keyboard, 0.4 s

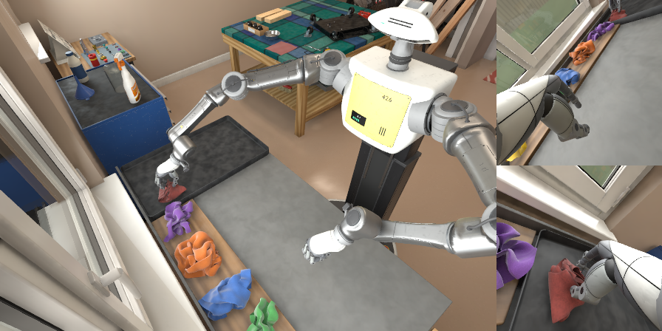R -440 1002 870, -6 100 -1, -98 -6 -19, 26, tips 15 31 134, 25 74 135, 7 72 135, -11 69 131. L 167 930 461, 1 100 0, 99 -1 11, 23, tips 14 -23 134, 17 -79 136, 7 -47 80, -11 -44 72. Base. Camera 1061, -5 72 70, 100 7 0

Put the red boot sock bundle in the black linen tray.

R> d17 r33 w1 q3 l1 z10 thumb -2 -8 1 index 0 5 1 middle 0 6 1 ring 0 10 0
